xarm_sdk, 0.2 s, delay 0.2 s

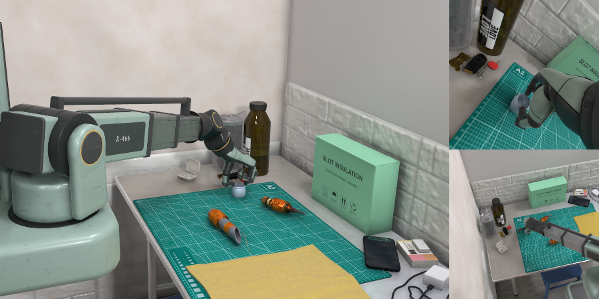R 602 423 33, 0 0 -100, 100 0 0, 18, tips 17 23 107, 17 68 108, 6 45 64, -10 42 57. Camera -24 -980 661, 36 88 -32, 93 -37 2
arm.set_servo_cartesian([601.8, 422.5, 33.4, 179.9, -0.1, 90.1])
arm.set_gripper_position(158)
arm.move_thumb(16.8, 23.3, 106.9)
arm.move_index(17.1, 67.5, 108.0)
arm.move_middle(6.2, 44.8, 64.5)
arm.move_ring(-10.2, 42.2, 57.2)

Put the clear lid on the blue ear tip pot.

arm.set_servo_cartesian([602.0, 422.7, 32.6, 179.9, -0.1, 90.1])
arm.set_gripper_position(133)
arm.move_thumb(16.1, 24.7, 105.8)
arm.move_index(17.6, 65.0, 107.0)
arm.move_middle(6.2, 44.8, 64.4)
arm.move_ring(-10.2, 42.2, 57.1)
